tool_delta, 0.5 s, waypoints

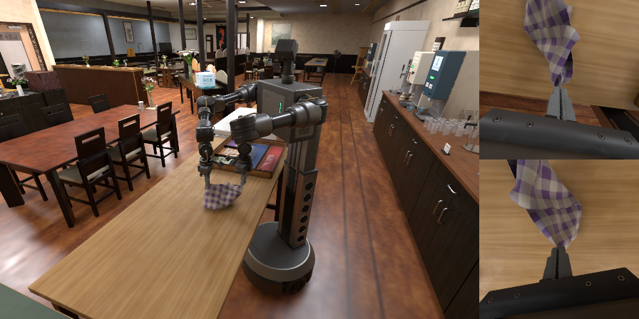R -173 709 1112, 0 100 0, -12 0 -99, 2. L 25 687 1096, 0 100 0, 41 0 91, 2. Base. Camera 841, 0 45 89, 100 0 0

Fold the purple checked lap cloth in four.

R497480460500500511498 L496502470500500498504 B500500500
